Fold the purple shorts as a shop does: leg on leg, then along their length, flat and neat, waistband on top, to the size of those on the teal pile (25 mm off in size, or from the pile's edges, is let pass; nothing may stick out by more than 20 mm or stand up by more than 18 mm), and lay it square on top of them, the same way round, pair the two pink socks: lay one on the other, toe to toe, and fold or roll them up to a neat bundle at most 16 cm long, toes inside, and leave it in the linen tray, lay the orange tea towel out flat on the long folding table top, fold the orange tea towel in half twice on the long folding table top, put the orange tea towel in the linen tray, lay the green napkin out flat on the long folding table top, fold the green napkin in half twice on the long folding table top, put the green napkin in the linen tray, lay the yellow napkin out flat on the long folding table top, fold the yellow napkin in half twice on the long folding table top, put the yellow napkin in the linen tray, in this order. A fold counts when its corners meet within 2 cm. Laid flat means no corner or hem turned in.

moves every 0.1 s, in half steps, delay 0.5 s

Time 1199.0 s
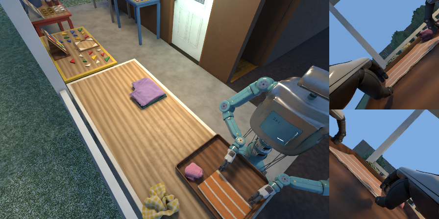C550 R606782356457579456444439444025t515527624i521566625m504566625e628747463 L641782309447579468568561541025t515473624i521433625m504433625e753743316

R503480500503500500500 L499480502501500498500
R503458500505500496500 L496458502504500495500
R500436500506502495500e472478497 L496434502503500492500
R497424500508500493500 L498420503504500491500
R498418499508500493500 L498414503507500490500
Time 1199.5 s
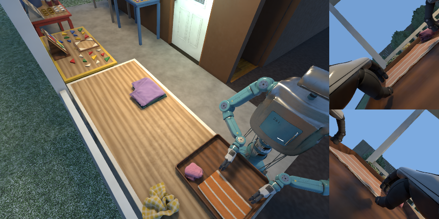C550 R606782357457579456444439444025t515527624i521566625m504566625e628747463 L642782309447579468568561541025t515473624i521433625m504433625e753743316

R498418499509500492500 L498414503507500490500e482462464
R498416499509500492500 L498414503504500491500
R497418500508500493500e467466478 L498418506504500491500
R499434502506500495500 L498436506506500492500
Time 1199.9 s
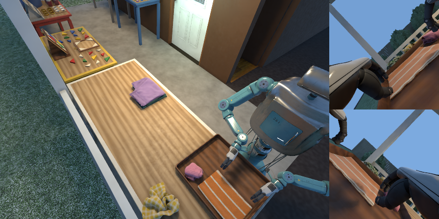C550 R607770357460582460442443442025t515527624i521566625m504566625e624743463 L641770309451582470570557542025t515473624i521434625m504433625e752738311

R499452502505500496500 L498454503504500495500
R500476500 L499476502
hold
R500500500
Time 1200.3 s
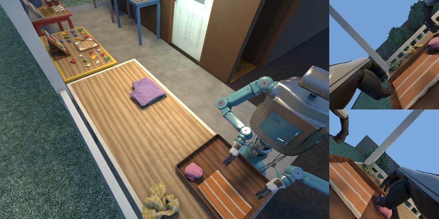C550 R607753357465586464439450438025t515527624i521566625m504566625e617737459 L641752311457586474574551545025t515473624i521434625m504433625e747731305

L498500499500500500500
hold
R500500500 L500500500
B500499498
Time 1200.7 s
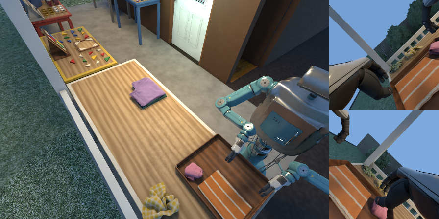C550 R606746357466588466439452437025t515527624i521566625m504566625e615734457 L641746311459588475575548545025t515473624i521434625m504433625e745729303

B502498490
L500500500 B505497479
B507496468
B509494459
B511493450
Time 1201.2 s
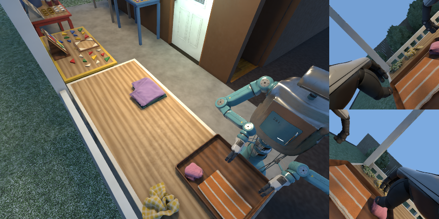C550 R606746357466588466439452437025t515527624i521566625m504566625e615734457 L641746311459588475575548545025t515473624i521434625m504433625e745729303

B513491442
B515490435
B516489429
B516489425
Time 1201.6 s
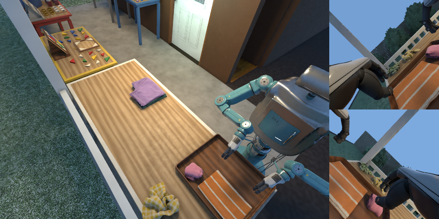C550 R599746366464588469434452442025t515527624i521566625m504566625e615734466 L630746317457588479578548540025t515473624i521434625m504433625e731729301

B516488422
B517488421
B517488422
B516489424
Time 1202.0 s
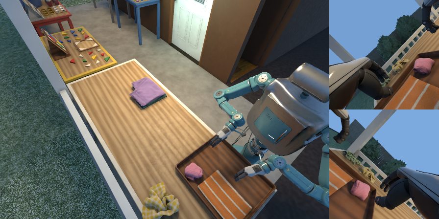C550 R584746389458588476425452455025t515527624i521566625m504566625e618734486 L605746335454588487584548525025t515473624i521434625m504433625e700729302

B515489427
B514490432
B513491439
B512492447
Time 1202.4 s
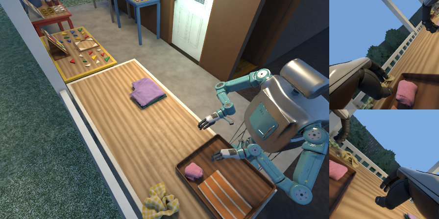C550 R571746422454588486416452474025t515527624i521566625m504566625e627734508 L579746365452588498588548504025t515473624i521434625m504433625e663729310

B510494455
B508495465
B506496475
B503498486
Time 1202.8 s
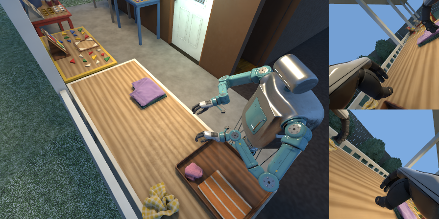C550 R566746455452588497413452493025t515527624i521566625m504566625e639734526 L562746397453588508587548485025t515473624i521434625m504433625e633729325

hold
hold
hold
hold
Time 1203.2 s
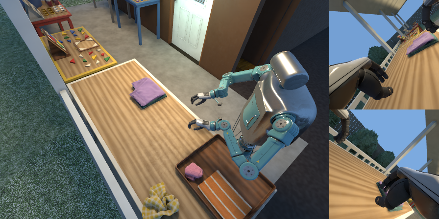C550 R566746474452588503412452504025t515527624i521566625m504566625e647734534 L555746417454588514584548475025t515473624i521434625m504433625e618729335

L504500478500496500500t500502500i500498500m500498500
L510498450500490500500t500507500i500492500m500492500
L513496422500486500500t500507500
L514496408500484500500
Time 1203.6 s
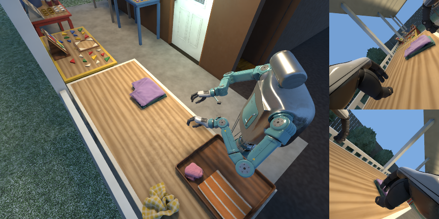C550 R567746476452588504412452505025t515527624i521566625m504566625e648734535 L555746419454588515583548473025t515473624i521434625m504433625e617729336

L515496401500482500500
L514496398500480500500e545440434
L511498396498480499500
L508498396498480499500
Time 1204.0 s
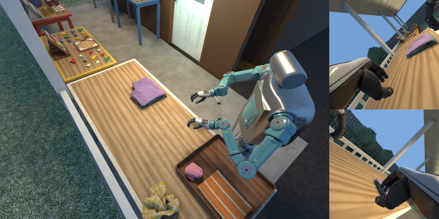C550 R567746476452588503412452505025t515527624i521566625m504566625e648734535 L556746413454588513585548477033t515477624i521429625m504429625e621726329

L510500397500480500500
L510500397500480500500
L507502400500480500500
L503500402498480499500
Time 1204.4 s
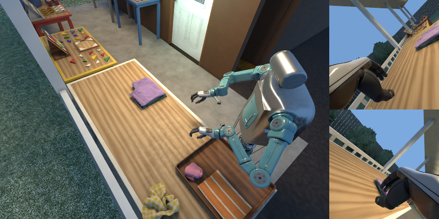C550 R567746476452588503412452505025t515527624i521566625m504566625e648734535 L559745392452588507587548488040t515480624i521426625m504425625e631714315

L502502401498480499500
L500502400500482500500
L501502398500482500500
L499502399500480500500
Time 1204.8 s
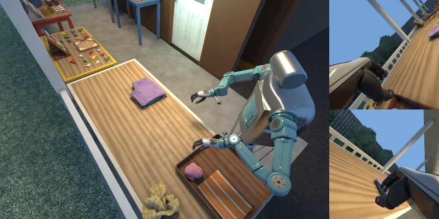C550 R567746476452588503412452505025t515527624i521566625m504566625e648734535 L561745370452588500588548501040t515480624i521426625m504425625e640696306

L495506401498480499500
L492514404498480499500
L493524407500480500500
L491532406500480500500
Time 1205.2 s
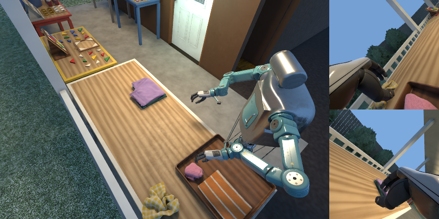C550 R567746476452588503412452505025t515527624i521566625m504566625e648734535 L561745349452588494587548513040t515480624i521426625m504425625e645678304

L488540406500480500500
L488546406500480500500
L487550408500482500500
L487552410498482499500
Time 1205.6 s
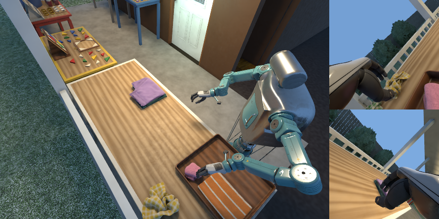C550 R567746476452588503412452505025t515527624i521566625m504566625e648734535 L560748328454588487584548525040t515480624i521426625m504425625e647672304

L483554412498480499500
L484556415500480500500
L486548429499484502500
L489534452499490502500
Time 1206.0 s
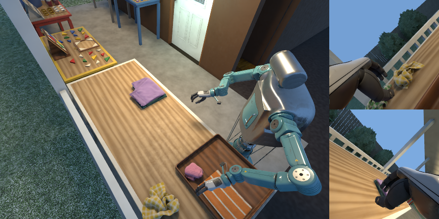C550 R567746476452588503412452505025t515527624i521566625m504566625e648734535 L558756308456588481580548536040t515480624i521426625m504425625e646677304

L494516475
hold
hold
hold
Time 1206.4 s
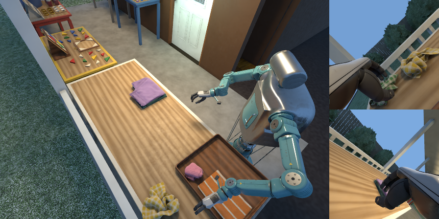C550 R567746476452588504412452505025t515527624i521566625m504566625e648734535 L554768290460588476575547547040t515480624i521426625m504425625e644688304

hold
hold
hold
hold
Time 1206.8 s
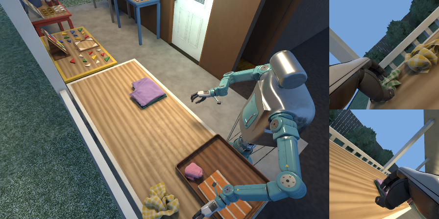C550 R567746476452588504412452505025t515527624i521566625m504566625e648734535 L553771285460588474573548549040t515480624i521426625m504425625e643691304

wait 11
Le500500500
Le500500500
Le500500500
Le500500500
Le554564495
Le570586497
L512500481498496499500e586600499
Lt500498500i500502500m500501500e593598503
L523478437492492504500t500497500
L513482437492498507500t501489498i500507499m500503499
L487500460494510511500t500499500i500502500m500503500
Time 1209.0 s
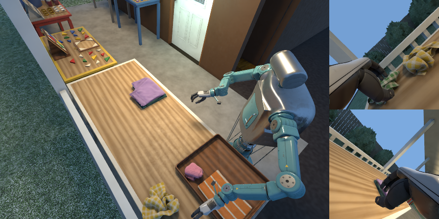C550 R567746476452588504412452505025t515527624i521566625m504566625e648734535 L550772290459588477575547547040t515480624i521426625m504425625e644695305

L466512475493518512500t500493499i500505499m500503500
L469518474493518512500t499504501i500498501m500501501
L474520475493518512500
L476524479495518514500
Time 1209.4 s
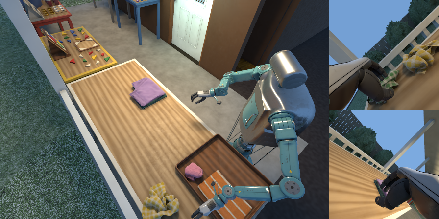C550 R567746476452588503412452505025t515527624i521566625m504566625e648734535 L553771283459587474573549547034t515476624i521429625m504427625e655709305

L479528484493518512500i500499500
L486534489496512509500
L490538493496506505500
L492532494499502502500
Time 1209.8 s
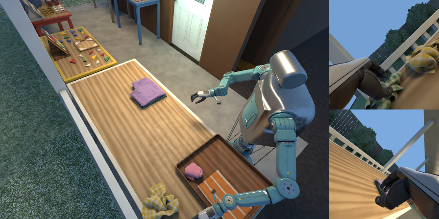C550 R567746476452588504412452505025t515527624i521566625m504566625e648734535 L546774278448582476574557535031t515476624i521429626m504429625e654721311

L492524497
L496512499
hold
hold
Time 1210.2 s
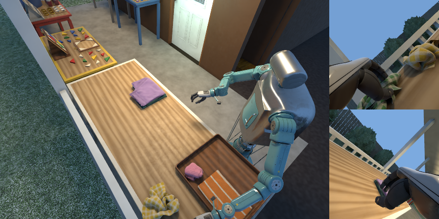C550 R567746476452588504412452505025t515527624i521566625m504566625e648734535 L542781275441578479573563527034t515477624i521429626m504429626e647738325

hold
L497500498
L494500495
L492500494
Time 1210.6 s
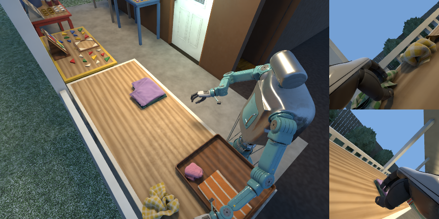C550 R567746476452588504412452505025t515527624i521566625m504566625e648734535 L541784275441578479573563526034t515477624i521429626m504429626e643739328

L490502493
L490500493
L489502494
L490500493
L491500496
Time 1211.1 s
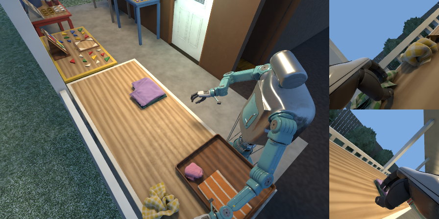C550 R567746476452588504412452505025t515527624i521566625m504566625e648734535 L540784274441578479573563526034t515477624i521429626m504429626e641739328

L492500494
L492502491
L489502492
L489502494502502501500
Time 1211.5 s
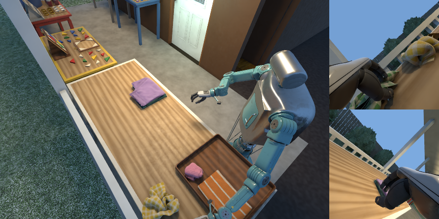C550 R567746476452588504412452505025t515527624i521566625m504566625e648734535 L538784273441578479573563526034t515477624i521429626m504429626e636737329

L492502494e468478499
L492500494
L494502498
hold
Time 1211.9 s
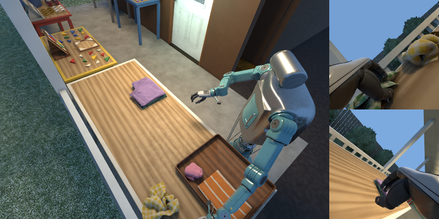C550 R567746476452588504412452505025t515527624i521566625m504566625e648734535 L536785271441578479573563526034t515477624i521429626m504429626e631734330

hold
hold
R500498500 L500498500e513516502
Re493508502 L501498498e530538500
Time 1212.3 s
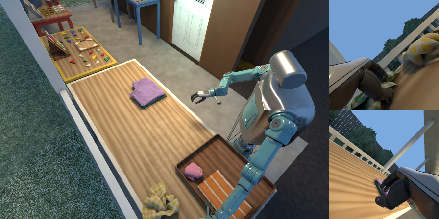C550 R567746476452588504412452505025t515527624i521566625m504566625e647734535 L535785270440578480573563526034t515477624i521429626m504429626e625730329

Re487516500 Le539550495
Re482522501 Le542550487
Re480526500 Le541544479
Re477526500 L499498502499500502500e539534475
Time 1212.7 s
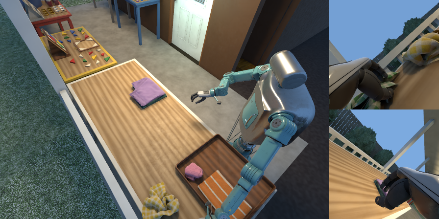C550 R567746476452588504412452505025t515527624i521566625m504566625e647735535 L535785270440578480573563526034t515477624i521429626m504429626e626731329

Re478524499 Le532526474
R500500500e483522500 L500500500e524518478
R500502500e486516499 L500502500e516510482
hold
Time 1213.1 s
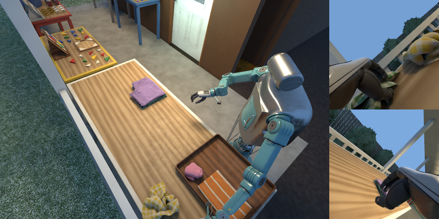C550 R567746476452588503412452505025t515527624i521566625m504566625e644739535 L535785270441578480573563526034t515477624i521429626m504429626e634740327

hold
Lt501501500
hold
hold
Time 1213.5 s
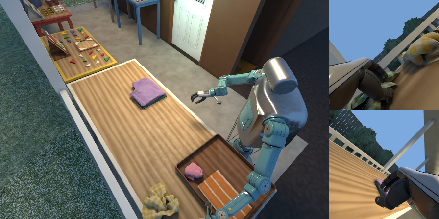C550 R567746476452588503412452505025t515527624i521566625m504566625e640743535 L535785270440578479573563526033t515477624i521429626m504429626e639744322

hold
L500494500
L500486500
L500482497
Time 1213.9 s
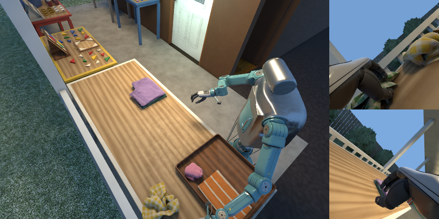C550 R567746476452588504412452505025t515527624i521566625m504566625e640743535 L535785270440577479573563526034t515478624i521429626m504429626e640744322

L500484497501498498500
L500490500
hold
hold
hold
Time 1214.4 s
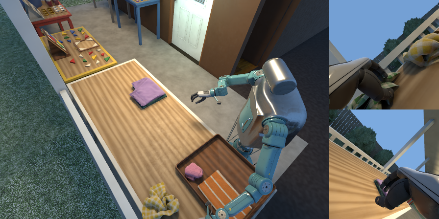C550 R567746476452588504412452505025t515527624i521566625m504566625e640743535 L535783270440577479573563526034t515478624i521429626m504429626e641743320

L494500501t500501500i500499500m500499500
L490500500498502499500t500507500i500494500m500493500
L487500500t500512500i500488500m500488500
L486500499t500512500i500488500m500488500
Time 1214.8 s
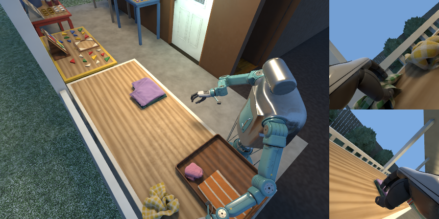C550 R567746476452588504412452505025t515527624i521566625m504566625e640744535 L535781270441578479573563527034t515478624i521429626m504429626e642740318

L487502498
L490506497
L493508500500502500500
L496506499
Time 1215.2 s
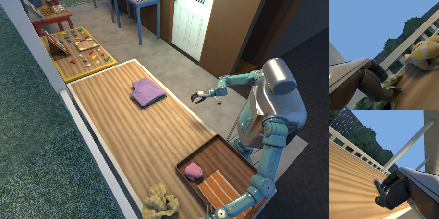C550 R567746476452588504412452505025t515527624i521566625m504566625e640744535 L533781270441578479574562526046t515484624i521423626m504422626e640740318

L498504499
hold
hold
hold
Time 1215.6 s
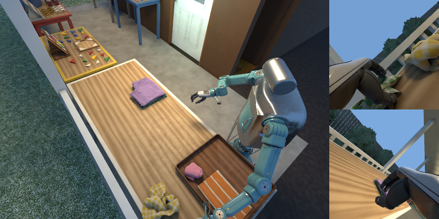C550 R567746476452588504412452505025t515527624i521566625m504566625e640744535 L531782270441578479574562526061t515491624i521415626m504415626e636741321

hold
L497500498
L495500494
L493500492499498502500
L492500491
L492500491
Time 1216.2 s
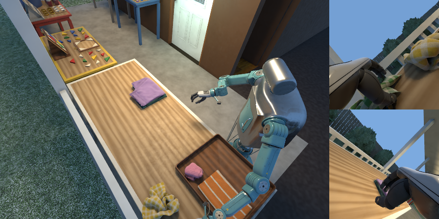C550 R567746476452588504412452505025t515527624i521566625m504566625e640744535 L530783270441578480574562525061t515491624i521415626m504415626e635741321

L492500491502498501500
L493500492
hold
L498500499
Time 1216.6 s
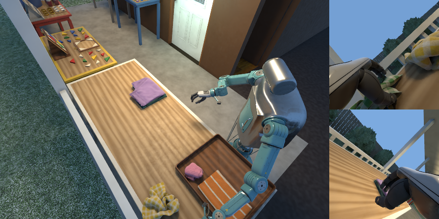C550 R567746476452588504412452505025t515527624i521566625m504566625e640744535 L529783268441578479573563525061t515491624i521415626m504415626e632741323

hold
hold
L497494500
L497486500
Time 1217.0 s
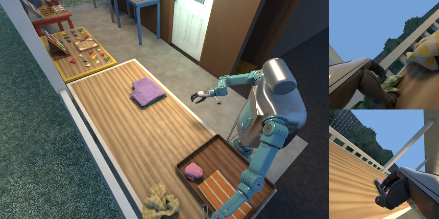C550 R567746476452588504412452505025t515527624i521566625m504566625e640744535 L528783267441578479573563527061t515491624i521415626m504415626e628740324

L497482500
L497486500500502500500
L497492500
hold
hold
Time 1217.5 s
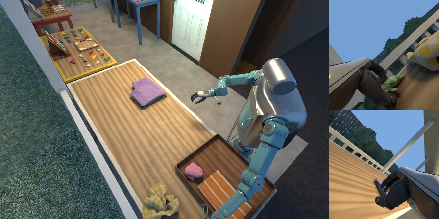C550 R567746476452588504412452505025t515527624i521566625m504566625e640744535 L527781267441578479573563527061t515491624i521415626m504415626e628740323

L503502502t500493500i500505500m500506500
L508504506t500488500i500510500m500511500
L509506504t500487500i500511500m500512500
L509506502t500489500i500512500m500512500
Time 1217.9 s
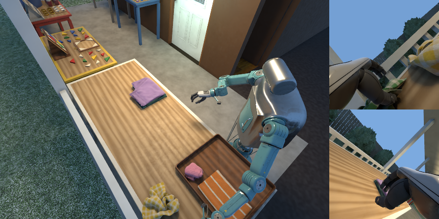C550 R567746476452588504412452505025t515527624i521566625m504566625e640744535 L527779267440578479573563526061t515491624i521415626m504415626e629739322

L508506503501500498500t500492500i500506500m500506500
L509506504t500498500i500506500m500504500
Li500502500
Lt500495499i500506499m500504499
L500500500t500499500i500501500m500501500
